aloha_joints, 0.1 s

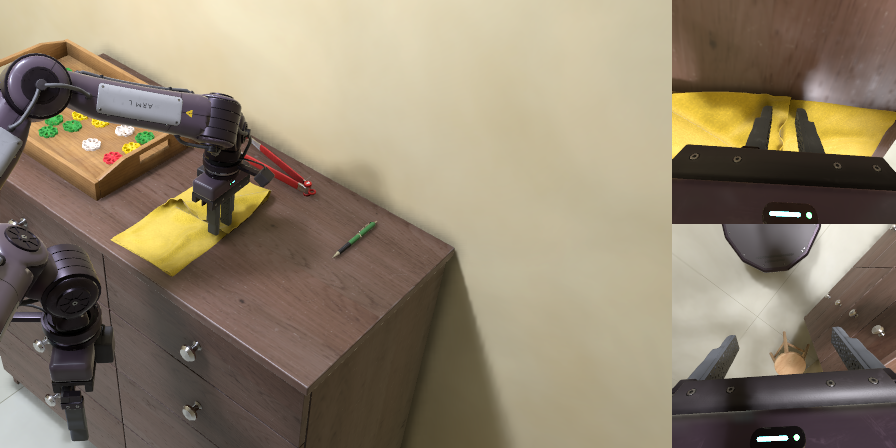R joints 150 10 -100 112 -63 54 -160, 305 44 156, 0 0 -100, 0 100 0, 110. L joints -37 137 4 74 -59 48 -114, 494 530 22, -3 -3 -100, -63 -77 4, 27. Torso joints 562. Camera 460 -672 1079, 16 74 -65, 99 -13 9
[-0.639, 2.395, 0.066, 1.290, -1.025, 0.841, -1.996, 0.24, 2.619, 0.175, -1.749, 1.957, -1.098, 0.947, -2.786, 1.00, 0.562]

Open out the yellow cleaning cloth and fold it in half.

[-0.642, 2.385, 0.069, 1.298, -1.015, 0.827, -1.990, 0.24, 2.619, 0.176, -1.749, 1.959, -1.098, 0.947, -2.785, 1.00, 0.562]
